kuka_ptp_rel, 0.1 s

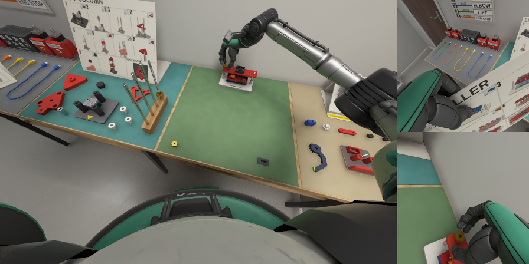R joints 71 41 -64 77 61 -57 14, 654 -192 942, 4 1 -100, 94 34 4, 31, tips 15 24 124, 24 69 125, 6 70 125, -10 41 66, -22 39 59. L joints 124 80 -54 65 66 -115 17, 343 625 1323, 7 -27 -96, -79 -60 11, 0, tips 16 -36 124, 22 -49 125, 4 -48 123, -12 -46 121, -28 -49 109. Torso joints 277. Base. Head -6 56. Camera 108 -7 1313, 48 -6 -87, -10 -99 1

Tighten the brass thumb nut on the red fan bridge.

R: PTP_REL {A1 0.33, A2 -1.98, A3 1.83, A4 -5.55, A5 8.05, A6 -2.45, A7 -16.04}
R: GRIP(30.3)
L: GRIP(0.4)
L: SET_index({index_x 0.2, index_y -0.9, index_z 0.5})
L: SET_middle({middle_x 0.2, middle_y 0.9, middle_z -0.1})
L: SET_ring({ring_x -0.5, ring_y -1.7, ring_z 0.1})
